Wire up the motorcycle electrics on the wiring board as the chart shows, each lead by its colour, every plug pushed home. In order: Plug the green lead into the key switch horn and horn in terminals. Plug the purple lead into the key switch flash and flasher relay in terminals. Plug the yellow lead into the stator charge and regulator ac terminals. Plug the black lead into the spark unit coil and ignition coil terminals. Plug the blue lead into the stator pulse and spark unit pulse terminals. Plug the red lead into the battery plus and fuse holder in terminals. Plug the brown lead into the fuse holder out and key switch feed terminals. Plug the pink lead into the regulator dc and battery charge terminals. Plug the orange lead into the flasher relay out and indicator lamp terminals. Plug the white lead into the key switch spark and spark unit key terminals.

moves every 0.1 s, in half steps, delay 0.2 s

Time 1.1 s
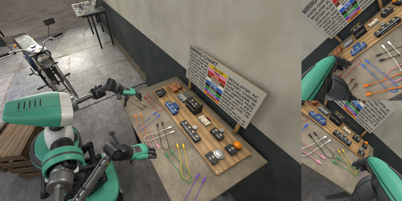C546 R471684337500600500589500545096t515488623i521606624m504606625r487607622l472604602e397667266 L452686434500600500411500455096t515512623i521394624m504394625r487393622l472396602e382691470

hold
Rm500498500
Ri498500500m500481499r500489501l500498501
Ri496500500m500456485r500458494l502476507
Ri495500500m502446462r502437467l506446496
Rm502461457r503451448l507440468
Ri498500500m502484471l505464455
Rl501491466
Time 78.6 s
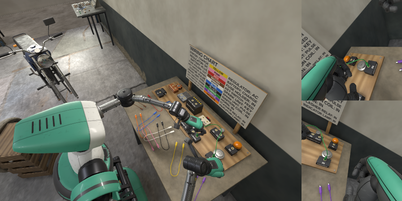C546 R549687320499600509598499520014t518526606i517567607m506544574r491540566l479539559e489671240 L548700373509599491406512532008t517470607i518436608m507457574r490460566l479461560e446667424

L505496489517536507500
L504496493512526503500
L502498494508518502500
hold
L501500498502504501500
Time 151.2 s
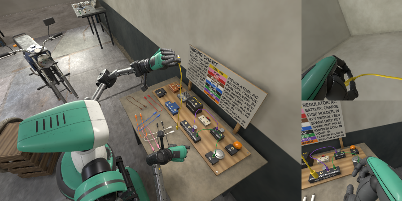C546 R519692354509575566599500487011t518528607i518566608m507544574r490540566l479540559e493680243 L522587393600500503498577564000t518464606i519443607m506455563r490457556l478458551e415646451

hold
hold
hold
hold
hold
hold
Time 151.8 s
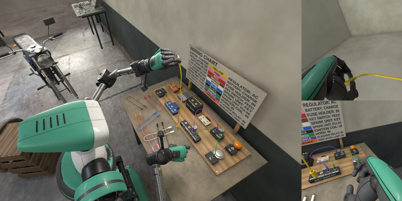C546 R519692354509575566599500487011t518528607i518566608m507544574r490540566l479540559e493680243 L522587393600500503498577564000t518464606i519443607m506455563r490457556l478458551e415646451

hold
R499496520
R500496546
R501496573502502499500
R503496588504502499500
R501496589504502499500e542520598
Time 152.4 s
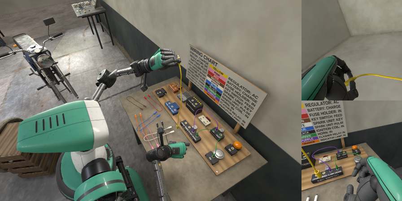C546 R519692359509575566599500487011t518528607i518566608m507544574r490540566l479540559e497683248 L522587393600500503498577564000t518464606i519443607m506455563r490457556l478458551e415646451

R501496579
R502496563
R503494551
R503498536
R502500523502500501500
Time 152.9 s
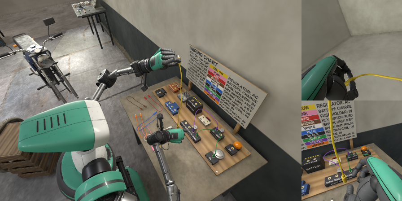C546 R520691379510574567599500486011t518528607i518566608m507544574r490540566l479540559e506688271 L522587393600500503498577564000t518464606i519443607m506455563r490457556l478458551e415646451

R501500511
R501498504
hold
hold
hold
R504502501
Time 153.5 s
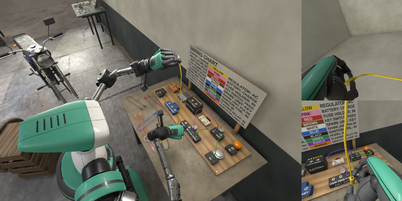C546 R520691384510573568599500486011t518528607i518566608m507544574r490540566l479540559e507688277 L522587393600500503498577564000t518464606i519443607m506455563r490457556l478458551e415646451

R505502503
R505502503
hold
hold
hold
hold
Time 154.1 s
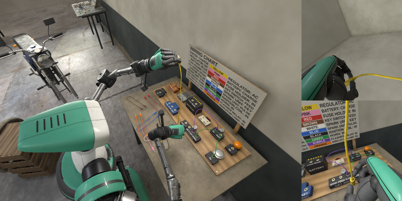C546 R521691384510573568599500486011t518528607i518566608m507544574r490540566l479540559e507689278 L522587393600500503498577564000t518464606i519443607m506455563r490457556l478458551e415646451

Rt500505500i501495500
hold
R498498499i500495500
Ri500495500
Rt500501500i500495500 Lt501485493i504517486
Rt500502500i501495500
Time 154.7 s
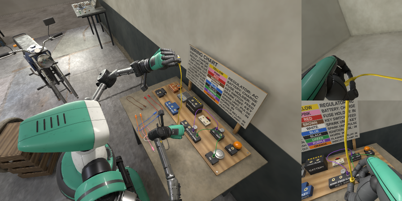C546 R521691384510573568599500486003t518533607i518560608m507544574r490540566l479540559e507689278 L522587393600500503498577564000t518464606i519443607m506455563r490457556l478458551e415646451

Rt500502498i501497498
Rt501510494i502491493m500500497r500501498l500500498
Rt502516490i503485489r500500497
R499498498t502517490i503484489m500500497r500500497l500500497
Rt502518490i504482489m500500497r500500497
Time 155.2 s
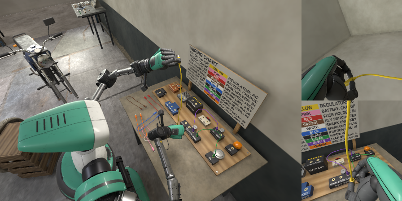C546 R521691384510573568599500486001t518534606i519557608m507544572r490540564l479540558e507689278 L522587393600500503498577564000t518464606i519443607m506455563r490457556l478458551e415646451

Ri503482488m500500497r500500497l501501498
R500500500m500500497r500500497l501501498
Rt502518489i504482487m500500497r500500497l500501498
hold
Rm500500497r500501498l500500498
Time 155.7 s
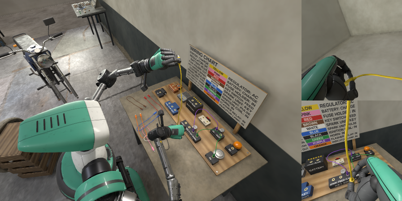C546 R521691384510573568599500486001t518534606i519557608m507544567r491540559l479541554e507689277 L522587393600500503498577564000t518464606i519443607m506455563r490457556l478458551e415646451

hold
R500498500501500498500m500501498r499501498l500501498 L500500500498500499500
R501492498500500494500 L497508503493500502500
R501484496499502489500 L494518507488502505500
R501472496496502482500m500501499r500502499 L492530512483504510500
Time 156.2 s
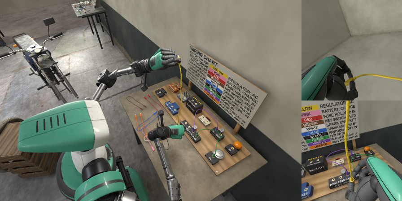C546 R521691384510573568599499486001t518534606i518557608m507544564r490541557l478541552e507689277 L522587393600500503498578563000t518464606i519443607m506455563r490457556l478458551e415647451

R503462497494502478500 L491540516476508512500
R506450493493500471500e507468504 L487554524467510516500
R507440489493502465500 L484564529460510518500
R507432489492502461500 L481572530457512521500e472568519
R507430489491502458500 L481578532454512523500e464566517
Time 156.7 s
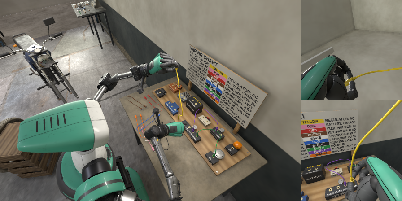C546 R523680382527572564596477485002t518534606i518557608m507545563r490543556l478542551e508683278 L519599398599512495491590542000t518464606i519443607m506455563r490457556l478458551e413659455

R507430489491502456500 L480582536453512522500e459566514
R508430488492502454500 L479582538451512522500
R509432488491502456500 L480582534452514524500
R511430489491502456500 L482580528452514524500
R509432490491502456500e501466488 L485578523453512522500
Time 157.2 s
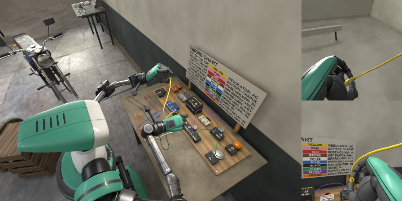C546 R526664380552562559582445487002t518534606i518557608m507545563r490543556l478542551e509676279 L515618405595524478478597508000t518464606i519443607m506455563r490457556l478458551e405673458

R506432491491502456500 L489580518451512522500
R508432494491502456500 L495582509452514524500
R507430498491502456500 L499582502452514524500
R504430499491502456500e498474491 L502580492452514524500e483546485
R501432504492502454500e498472493 L504578485453512522500e490550483
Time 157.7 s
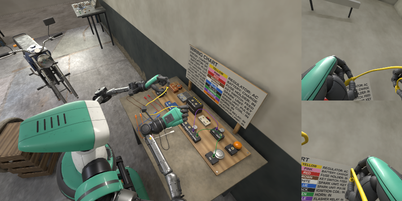C546 R529644377575540553552415492002t518534606i518557608m507545563r490543556l478542551e509667276 L511641409584528454455584469000t518464606i519443607m506455563r490457556l478458551e394690457

R498432508492502454500e497472495 L507578475453512522500
R497434512491502456500 L511582468452512524500
R496430515491502456500 L516582465452514524500
R493434519491500456500 L516582463453514522500
R495432519491500456500e497474503 L516580463453512522500
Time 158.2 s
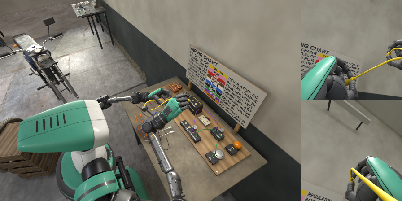C546 R530627379586515549519402497002t518534606i518557608m507545563r490543556l478542551e509662275 L513659403574521436438557446000t518464606i519443607m506455563r490457556l478458551e393701452

R497430520491502456500 L514578462453512522500
R497428520491502456500 L511576466454512523500
R495430519492500454500 L510570470459512520500
R495432519492500454500e495474503 L509560473466510518500
R495432519491500456500 L507548475472508513500
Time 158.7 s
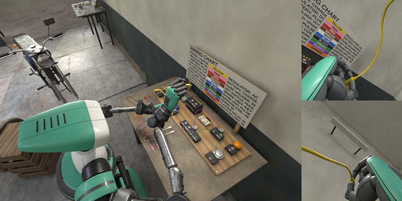C546 R528607385586482548477403506002t518534606i518557608m507545563r490543556l478542551e508655277 L516680393563503423423516438000t518464606i519443607m506455563r490457556l478458551e394718440

R495434517493502459500 L505534483478504511500
R496442514493500463500 L503524488486504507500
R499450512494500469500
R501460513495500474500 L502504499
R499470510495500480500e498486506
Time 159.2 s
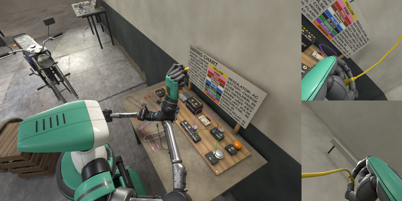C546 R527590389576458549446417513002t518534606i518557608m507545563r490543556l478542551e507650278 L518688388560494420420499440000t518464606i519443607m506455563r490457556l478458551e394722436

R498480506497500487500e496486501
L498498499
R500498500
hold
hold
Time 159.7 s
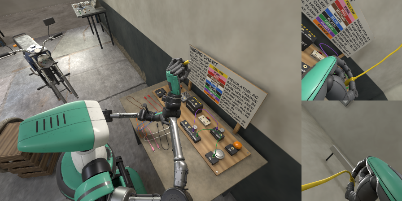C546 R527586390572451549438423515002t518534606i518557608m507545563r490543556l478542551e507647279 L518688388560494420420500440000t518464606i519443607m506455563r490457556l478458551e394722436

hold
Lt501492497i502510493
Lt500499500i500501500
Lt500501500i500499500
Lt500501500i500499500
Lt500502499i500498499
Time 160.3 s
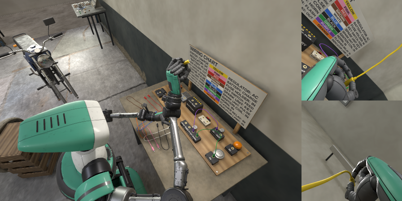C546 R527586390572451549438423515002t518534606i518557608m507545563r490543556l478542551e507647279 L518688388560494420420500440002t518466607i518442608m506455563r490457556l478458551e394722436

Lt500503501i500498500
Lt500508501i499491500m500501504r500502503l500501503
Lm500502507r500503504
Lt500504500m500502508r500502506l501502506
Lt500501499m500500506r500500504
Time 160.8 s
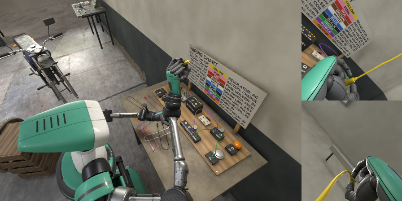C546 R527586390572451549438423515002t518534606i518557608m507545563r490543556l478542551e507647279 L518688388560494420420500440011t518472607i518436608m506456565r490458558l478459552e394722436

Lm500500504r500500502l500500503
Lr500500502l500500502
L497498503r500500502l500500502
L493500511m500500501r500500502
L490500516503500503500r500500502
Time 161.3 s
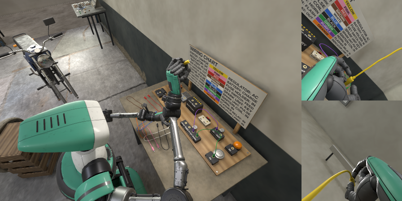C546 R527586390572451549438423515002t518534606i518557608m507545563r490543556l478542551e507647279 L518688388560494420420500440015t518474606i517432608m506457573r490460564l478461558e394722436

L487498517509500506500e487470532
L488496515515500512500e491458539
L491498510521500516500e499450543
L492498508528500520500e505446543
L491500510533500523500
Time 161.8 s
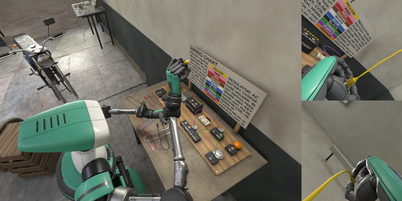C546 R527586390572451549438423515002t518534606i518557608m507545563r490543556l478542551e507647279 L515688392560504420420499440015t518474606i517432608m506457574r490460566l478461559e392717442

L491500510536500526500
L493502511540500529500
L491500510543500532500
L491500510543502532500
L493500511540502529500
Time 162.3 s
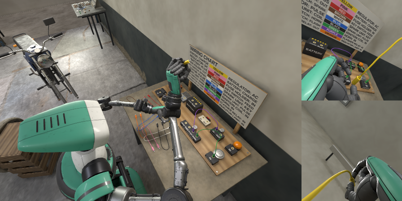C546 R527586390572451549438423515002t518534606i518557608m507545563r490543556l478542551e507647279 L513690395554544428420499439015t518474606i517432608m506457574r490460566l478461559e397701452

L494500509535500524500
L495498505526500519500
L497498503519500513500
Rt501518490i504481486 L499500502512500509500
hold
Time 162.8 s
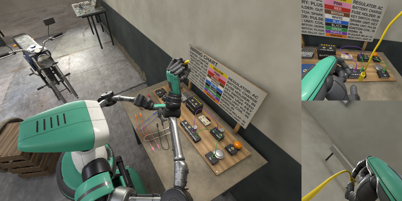C546 R527586390572451549438423515002t518534606i518557608m507545563r490543556l478542551e507647279 L511691398542571444420499440015t518474606i517432608m506457574r490460566l478461559e406693453

hold
hold
hold
L509498488
L518496478e527498493
L522494473
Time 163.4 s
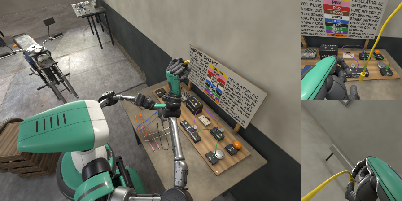C546 R527586390572451549438423515002t518534606i519557608m507545563r490543556l478542551e507647279 L511692398541573445420499440015t518474606i517432608m506457574r490460566l478461559e408693453

L521494475
L516496479
L510498484
L506498493
hold
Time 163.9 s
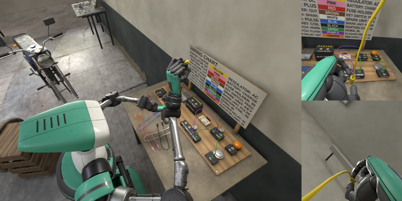C546 R527586390572451549438423515002t518534606i519557608m507545563r490543556l478542551e507647279 L516691392541573445420499440015t518474606i517432608m506457574r490460566l478461559e414693451

hold
hold
L499498504
L498498506
L498498506
hold
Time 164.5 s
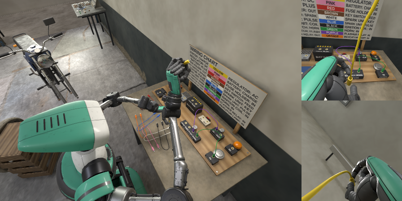C546 R527586390572451549438423515002t518534606i519557608m507545563r490543556l478542551e507647279 L516691392541573445420499440015t518474606i517432608m506457574r490460566l478461559e415693450

hold
hold
L498500499t500495500i500505500
hold
L498500499i501505500
Lt500498500i501505500
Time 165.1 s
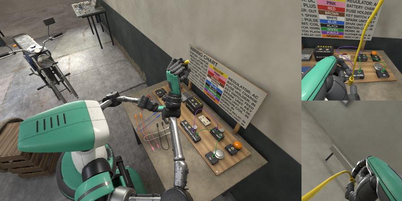C546 R527586390572451549438423515002t518534606i519557608m507545563r490543556l478542551e507647279 L516691392541573445420499440011t518472606i517435608m506457574r490460566l478461559e415693450

Li501505500
Lt500498500i500505500
Lt500497500i500505500
Lt500496500i500505500
Lt500498498i500503498
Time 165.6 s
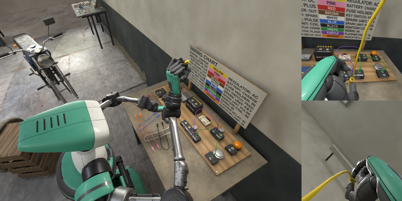C546 R527586390572451549438423515002t518534606i519557608m507545563r490543556l478542551e507647279 L516691392541573445420499440003t517467607i518443608m506457574r490460566l478461559e415693450

Lt501491494i502509493m500500498r500500498l500500498
Lt502484490i503515489m500500497r500500497
Lt502482490i504517488m500500497r500500497l501500497
Lt502481490i504518488m500500497r500500497
Li503519488m500500497r500500497l501499498
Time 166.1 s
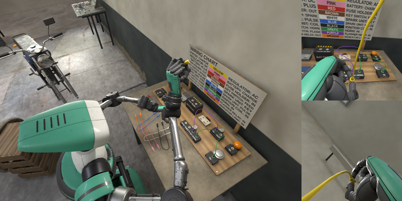C546 R527586390572451549438423515002t518534606i519557608m507545563r490543556l478542551e507647279 L516691392541573445420499440001t518466606i519443608m507457572r490460564l478461557e415693450

Lt502481489m500500497r500500497l500499498
Lm500500497r500500497l500500498
Li504518486m500500497l500500498 B501503500
Lm500500497r500499497l500499498 B502511500
Rt503518490 B505522500
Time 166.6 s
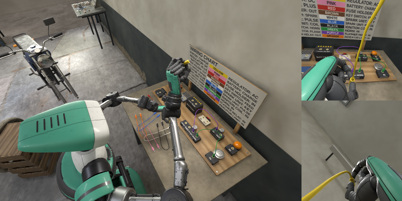C546 R527586390572451549438423514002t518534606i519557608m507545563r490543556l478542551e507647280 L516691392541573446420499440001t517466607i519444609m507457567r490460559l479460554e415693451

Lm500499498l500499498 B507534500
Lt503481488r499499499 B509545500
L498500508 B511554499
B513560499
Lm500499499r500498499 B514565499
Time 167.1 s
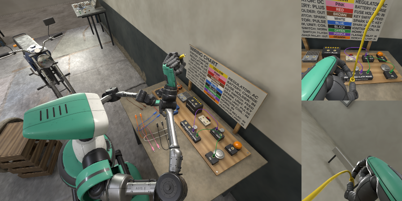C546 R522586408572451549438423515002t520534607i519556608m507545563r490543556l478542551e502647297 L511691410541573446420499440002t518466607i518444609m507456564r490458556l478458551e410693469

B514569500
B514570499
B514568499
B513563499
B512557500
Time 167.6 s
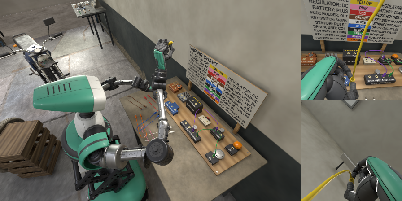C546 R513586442572451549438423515002t520534607i519556608m507545563r490543556l478542551e493647331 L502691444541573445420499440002t518466607i518444609m507455563r490457556l478458551e401693502

B510549500
B508539500
B506528500
B503516500
hold
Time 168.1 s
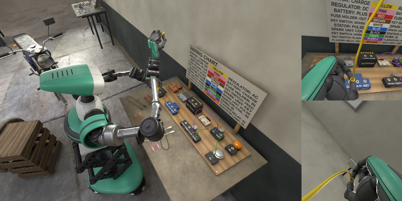C546 R507586464572451549438423515002t520534607i519556608m507545563r490543556l478542551e487647351 L496691466541573445420499440002t518466607i518444609m507455563r490457556l478458551e396693522

hold
hold
hold
Rt500518490
hold
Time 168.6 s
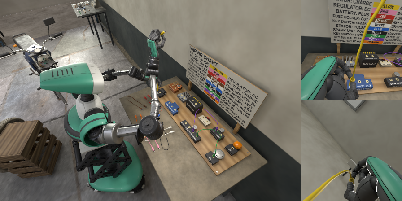C546 R507586465572451549438423515002t520534607i519556608m507545563r490543556l478542551e486647355 L496691467540573445420499440002t518466607i518444609m507455563r490457556l478458551e395693526

hold
hold
hold
hold
R502508492500498508500
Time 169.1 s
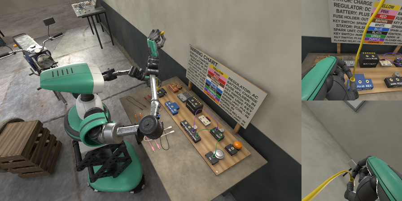C546 R507586465572451549438423515002t520534607i519556608m507545563r490543556l478542551e486647355 L496691467541573445420499440002t518466607i518444609m507455563r490457556l478458551e395693526

R507520481498498516500
R511534466498496524500
R516542457498494531500
R519548451498492537500
R522548450495492540500e486510438
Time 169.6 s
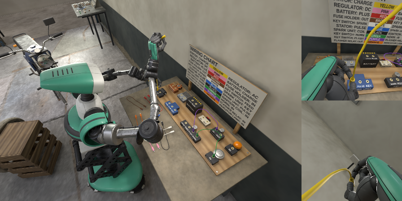C546 R509591461576461551447416515002t519534607i519556608m507545563r490543556l478542551e486649350 L496691468541573445420499440002t518466607i518444609m507455563r490457556l478458551e395693526

R520550448495492540500e480508437
R521550446497492541500e478510436
R523552446497492543500e475516437
R525550447495492542500e473514439
R524552449495494540500e469512440
